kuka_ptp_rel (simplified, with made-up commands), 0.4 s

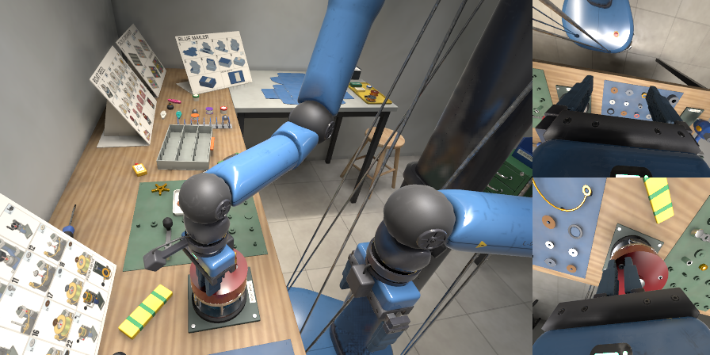R joints -42 12 83 0 -95 -170, 403 74 129, 0 0 -100, 52 -85 0, 16. L joints -10 -47 141 0 -94 10, 159 202 192, 0 0 -100, 0 100 0, 94. Torso joints 845. Base. Camera 407 399 645, -22 -76 -61, -97 21 9

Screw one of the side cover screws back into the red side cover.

R: PTP_REL {A1 -0.03, A2 0.04, A3 -0.07, A4 -0.03, A5 0.01, A6 -0.36}
R: GRIP(0.0)
L: PTP_REL {A1 0.07, A2 -0.02, A3 0.00, A4 0.01, A5 0.02, A6 -0.07}
